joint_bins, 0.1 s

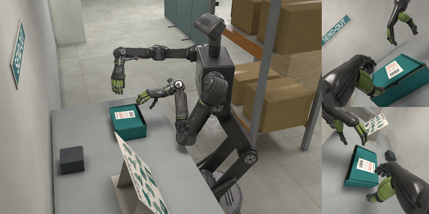R joints 77 30 -62 73 102 -79 -46, 549 -93 186, -3 6 -100, 10 99 6, 73, tips 15 3 125, 21 90 126, 4 91 125, -13 91 122, -27 92 108. L joints 25 9 -61 136 -43 -107 50, 408 52 165, 56 9 -83, -81 -16 -56, 73, tips 15 -3 124, 21 -90 126, 4 -91 126, -13 -91 122, -27 -90 109. Torso joints 460. Base. Camera 331 1622 1119, -1 -85 -53, -100 2 -1

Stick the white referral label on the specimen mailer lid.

done
